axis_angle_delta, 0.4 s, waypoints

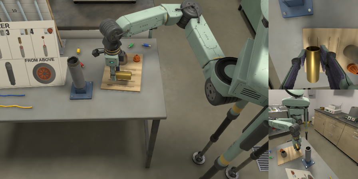R 685 33 78, 1 0 -100, 36 -93 0, 37. Base. Camera 327 598 859, 24 -54 -81, -90 -43 1

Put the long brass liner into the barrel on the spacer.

position: 2.2 2.5 7.4; rotation: 0.40 -0.90 0.17 24.0; gripper: 2.7
base: 0.0 0.0 0.0
